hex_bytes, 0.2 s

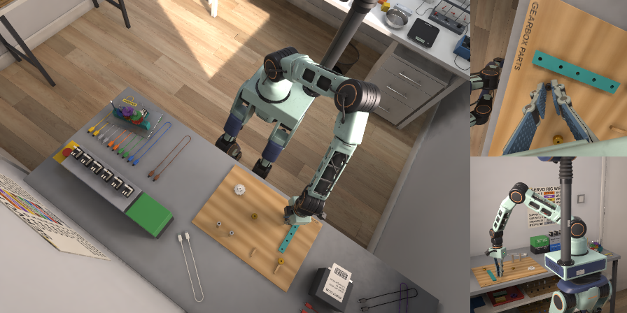R 349 1141 225, 0 100 0, 3 0 -100, 13. Base. Camera 1173, 10 91 40, 99 -11 0

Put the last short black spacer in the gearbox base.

7F77FA6CD800800800EFA800800800
